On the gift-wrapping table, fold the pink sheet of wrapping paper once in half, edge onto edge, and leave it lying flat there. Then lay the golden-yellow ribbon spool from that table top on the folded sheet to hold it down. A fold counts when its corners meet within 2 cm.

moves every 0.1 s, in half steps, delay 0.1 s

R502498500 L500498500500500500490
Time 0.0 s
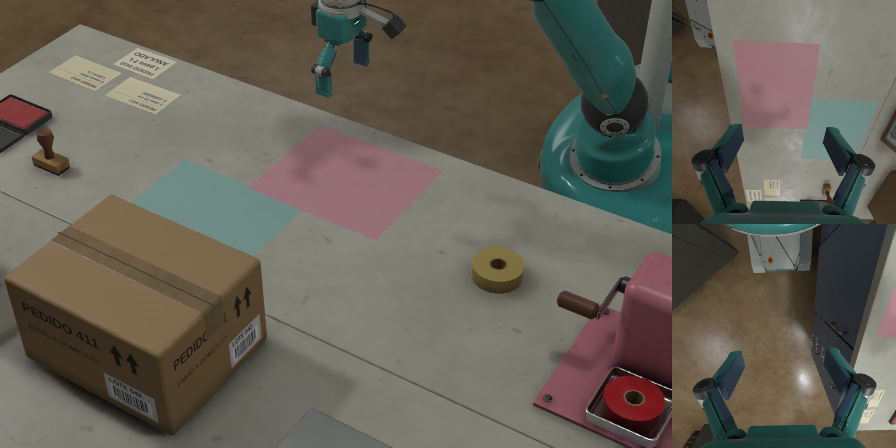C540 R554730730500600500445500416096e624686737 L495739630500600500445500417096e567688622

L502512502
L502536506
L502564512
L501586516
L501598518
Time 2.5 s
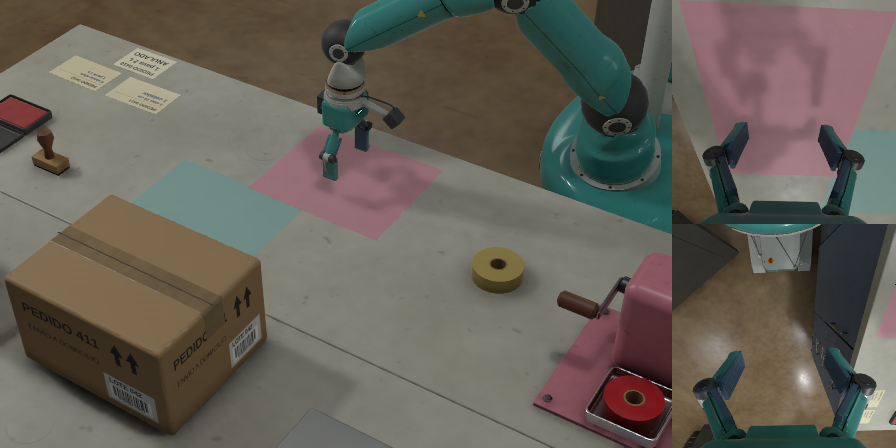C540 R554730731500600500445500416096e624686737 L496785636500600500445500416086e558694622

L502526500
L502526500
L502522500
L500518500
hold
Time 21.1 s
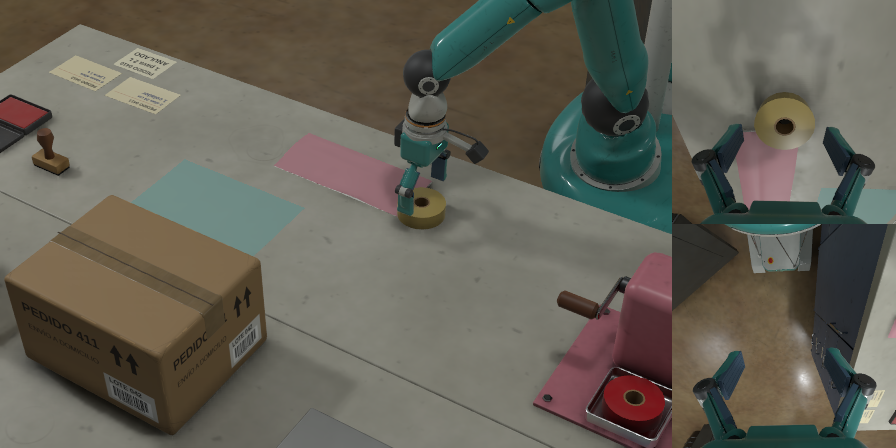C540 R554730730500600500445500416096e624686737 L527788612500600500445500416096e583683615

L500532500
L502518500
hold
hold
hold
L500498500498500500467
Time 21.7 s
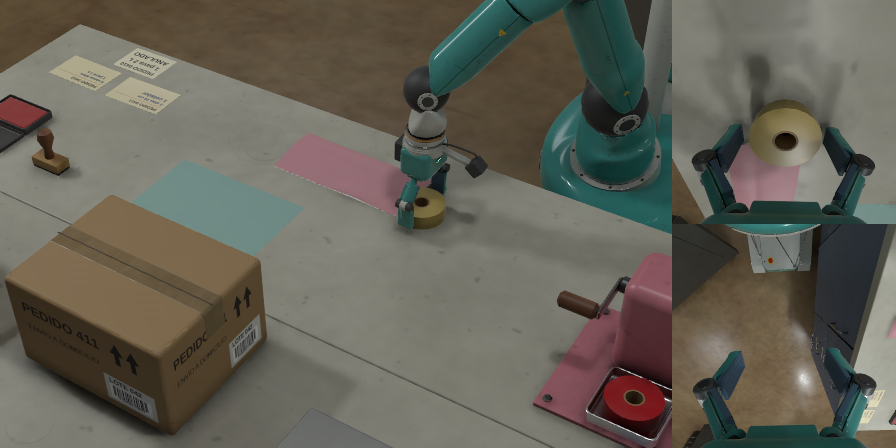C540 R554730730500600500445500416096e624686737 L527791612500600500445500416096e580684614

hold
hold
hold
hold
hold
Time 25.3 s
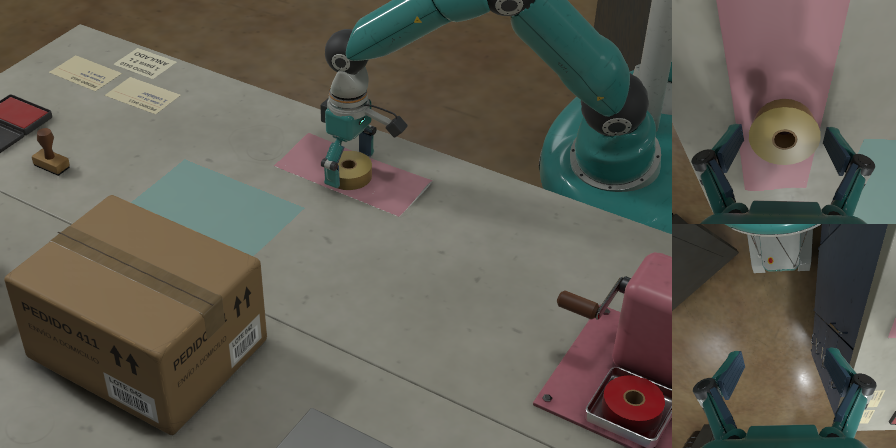C540 R554730730500600500445500416096e624686737 L497788638500600499445499416096e558694623

L516428499
L534426499
L552434500
L560444502
L558452500
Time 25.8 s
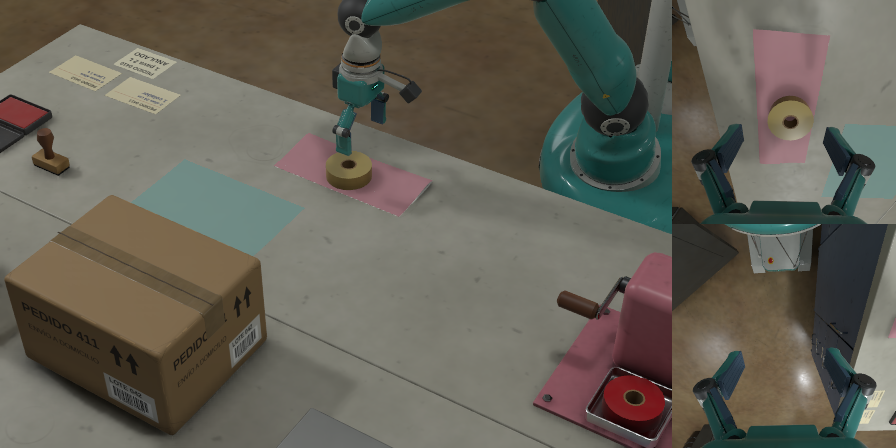C540 R554730730500600500445500416096e624686737 L508769639500600500445500416096e573686621

L546462500
L530474501
L516486499
hold
hold
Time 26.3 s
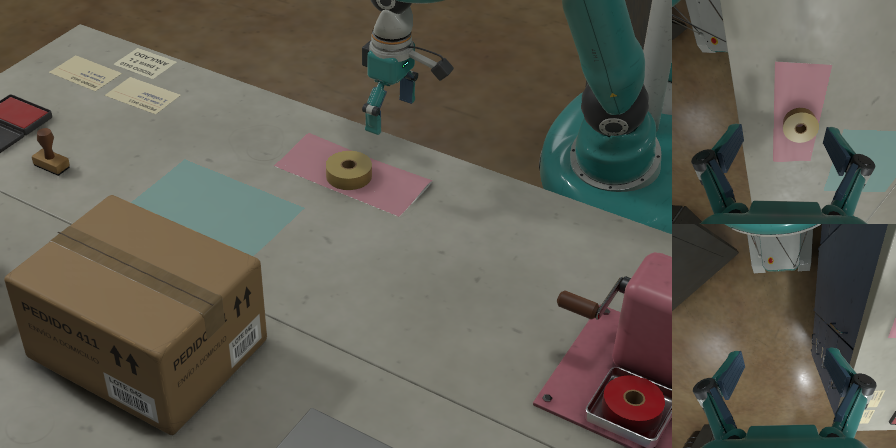C540 R554730730500600500445500416096e624686737 L515763639500600500445500416096e581683619

hold
hold
L500498500
hold
hold
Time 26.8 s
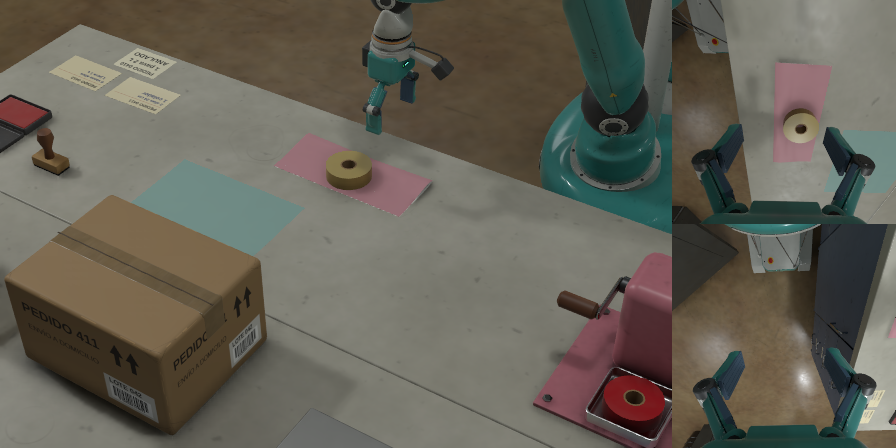C540 R554730730500600500445500416096e624686737 L515763639500600500445500416096e580683619

hold
hold
hold
hold
hold
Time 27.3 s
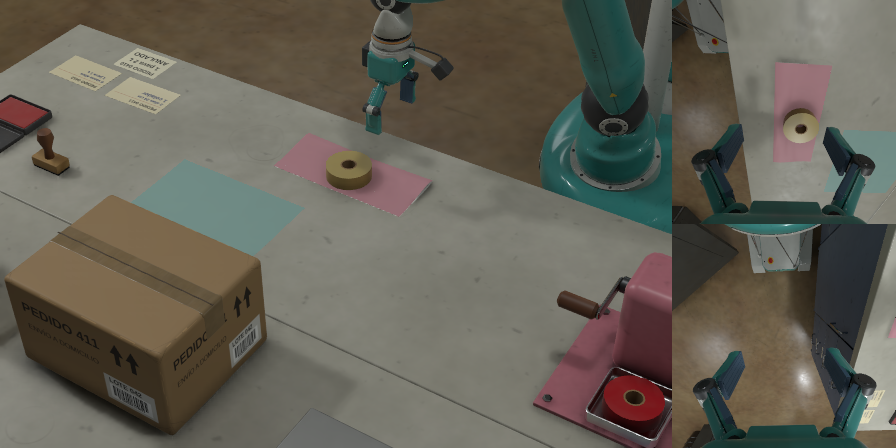C540 R554730730500600500445500416096e624686737 L515763639500600500445500416096e580683619

done
